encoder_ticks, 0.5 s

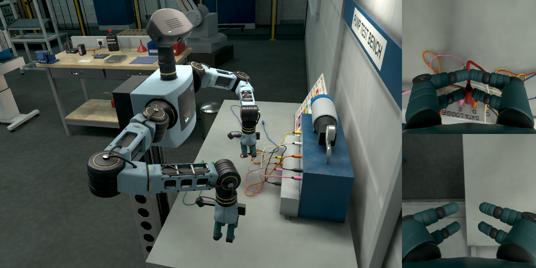R joints 69 98 -79 125 87 -80 -62, 345 -400 184, 0 0 -100, 1 100 0, 29, tips 19 -22 109, 19 23 109, -19 23 109, -19 -23 109. L joints 60 48 -84 126 65 -89 3, 336 127 109, -2 0 -100, -26 97 0, 0, tips 19 5 107, 19 -5 107, -19 -12 108, -19 11 107. Torso joints 811. Base. Camera 483 -1048 917, -25 83 -50, 96 26 -6
2833,3160,1150,3465,3032,1134,1342,29,19,-22,109,19,23,109,-19,23,109,-19,-23,109,2734,2591,1089,3485,2790,1040,2081,0,19,5,107,19,-5,107,-19,-12,108,-19,11,107,811,0,0,2048

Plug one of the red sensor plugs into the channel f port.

2834,3162,1150,3467,3033,1134,1342,29,19,-22,109,19,23,109,-19,23,109,-19,-23,109,2728,2411,1035,3149,2765,1159,1788,0,19,-7,97,19,12,91,-19,7,91,-19,-7,91,811,0,0,2048
